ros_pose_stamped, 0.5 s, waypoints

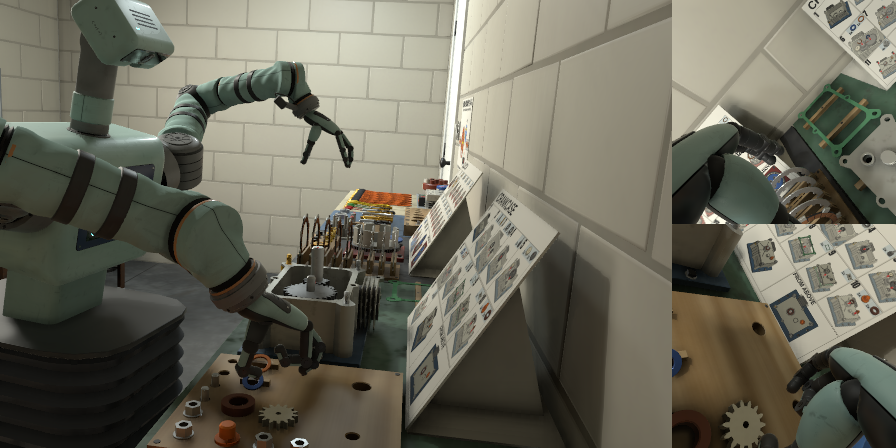R 516 -256 935, 0 0 -100, 82 57 0, 27, tips 13 12 91, 13 68 93, 5 36 62. L 353 422 1132, 0 0 -100, -99 -16 0, 81, tips 13 10 103, 18 -89 104, 3 -90 105. Camera 741 -872 1241, -26 95 -18, 96 28 6
right_pose: {position: {x: 0.5157, y: -0.2559, z: 0.9353}, orientation: {x: -0.461, y: -0.887, z: -0.002, w: 0.001}}
right_gripper: {position: 0.0275}
right_thumb: {thumb_x: 0.0130, thumb_y: 0.0120, thumb_z: 0.0913}
right_index: {index_x: 0.0131, index_y: 0.0676, index_z: 0.0927}
right_middle: {middle_x: 0.0052, middle_y: 0.0365, middle_z: 0.0618}
left_pose: {position: {x: 0.3529, y: 0.4224, z: 1.1322}, orientation: {x: 0.760, y: -0.650, z: 0.001, w: 0.000}}
left_gripper: {position: 0.0806}
left_thumb: {thumb_x: 0.0127, thumb_y: 0.0103, thumb_z: 0.1033}
left_index: {index_x: 0.0178, index_y: -0.0890, index_z: 0.1043}
left_middle: {middle_x: 0.0034, middle_y: -0.0895, middle_z: 0.1052}

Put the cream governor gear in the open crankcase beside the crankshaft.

right_pose: {position: {x: 0.5147, y: -0.2553, z: 0.9249}, orientation: {x: -0.462, y: -0.887, z: -0.002, w: 0.000}}
right_gripper: {position: 0.0314}
right_thumb: {thumb_x: 0.0130, thumb_y: 0.0086, thumb_z: 0.0905}
right_index: {index_x: 0.0131, index_y: 0.0696, index_z: 0.0908}
right_middle: {middle_x: 0.0052, middle_y: 0.0366, middle_z: 0.0629}
left_pose: {position: {x: 0.3525, y: 0.4228, z: 1.1322}, orientation: {x: 0.760, y: -0.650, z: 0.001, w: 0.000}}
